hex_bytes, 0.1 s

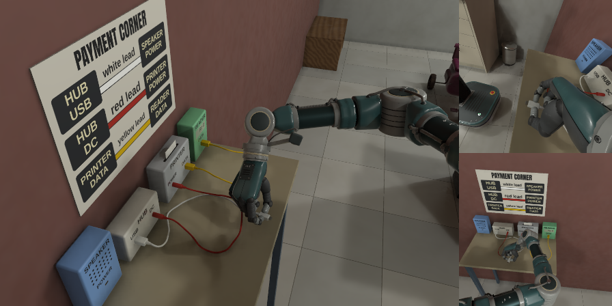R 76 663 615, 28 94 -19, -57 0 -82, 3, tips 17 33 106, 22 57 109, 6 45 62, -10 42 56, -22 42 50. Base. Camera 702, 0 61 79, 100 0 0

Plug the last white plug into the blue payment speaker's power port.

85488E80B77D7F4959FFF80381B7F28067E57ED800800800800800800800800800800800800
